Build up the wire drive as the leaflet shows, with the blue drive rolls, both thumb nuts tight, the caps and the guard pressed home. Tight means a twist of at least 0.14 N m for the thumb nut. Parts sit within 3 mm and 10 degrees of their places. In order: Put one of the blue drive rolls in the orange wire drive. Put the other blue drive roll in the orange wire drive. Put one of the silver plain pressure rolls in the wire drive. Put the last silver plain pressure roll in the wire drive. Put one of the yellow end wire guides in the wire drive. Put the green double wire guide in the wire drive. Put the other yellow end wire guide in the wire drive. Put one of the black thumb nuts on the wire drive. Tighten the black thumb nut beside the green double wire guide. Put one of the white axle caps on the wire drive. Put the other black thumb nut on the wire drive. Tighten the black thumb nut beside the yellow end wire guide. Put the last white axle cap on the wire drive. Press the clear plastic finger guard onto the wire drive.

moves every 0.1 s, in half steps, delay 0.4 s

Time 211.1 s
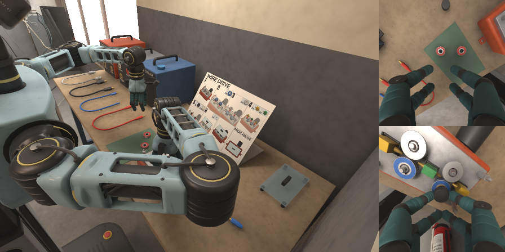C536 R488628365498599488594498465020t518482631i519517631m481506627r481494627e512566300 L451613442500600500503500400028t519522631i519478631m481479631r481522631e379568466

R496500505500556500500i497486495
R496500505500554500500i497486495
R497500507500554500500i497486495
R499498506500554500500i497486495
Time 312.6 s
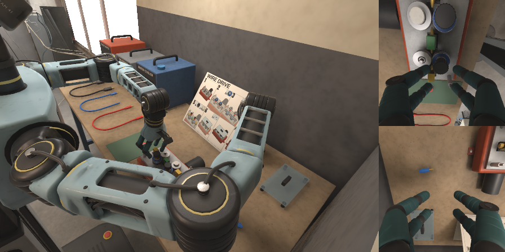C536 R546613355499600499432500573040t519472631i519528631m481528631r481472631e509562287 L473626386489599508440499420036t518526631i519473631m481474631r481525631e425569436

L500500483500394500500e496514505
L500500483500396500500
L503500483500396500500
L505498484500396500500
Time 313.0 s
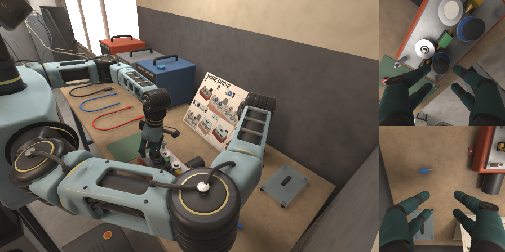C536 R546613355499600499432500573040t519472631i519528631m481528631r481472631e509562287 L472627383486599500495500400036t518526631i519473631m481474631r481525631e425570436

L508498487500396500500
L509498489500396500500
L511498492500394500500
L513498493500394500500
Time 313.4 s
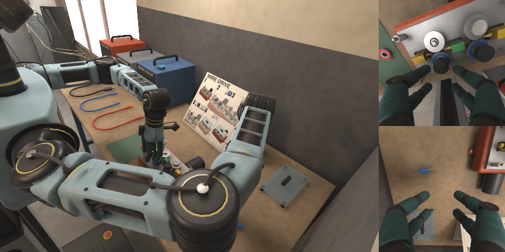C536 R546613355499600499432500573040t519472631i519528631m481528631r481472631e509562287 L473627380488599493551500414036t518526631i519473631m481474631r481525631e424572437

L512498496500394500500
L513498498500396500500
L514498502499396498500
L514500505499396498500
